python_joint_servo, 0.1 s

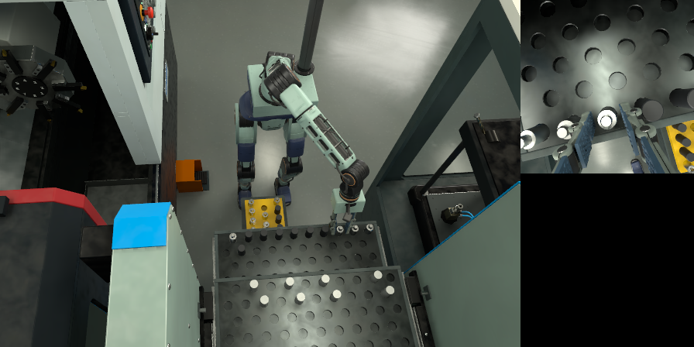R joints 16 46 48 80 -46 58 43, 658 125 310, 26 -2 -97, -5 -100 0, 38. Torso joints 454. Base. Camera 1144 -276 1723, -46 10 -88, 13 99 4
arm.servo_j([0.282, 0.799, 0.846, 1.399, -0.803, 1.020, 0.759])
arm.gripper.move(0.038)
torso.move(0.454)
base.move(0.000, 0.000, 0.000)

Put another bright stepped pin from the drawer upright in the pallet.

arm.servo_j([0.282, 0.798, 0.847, 1.398, -0.802, 1.022, 0.758])
arm.gripper.move(0.014)
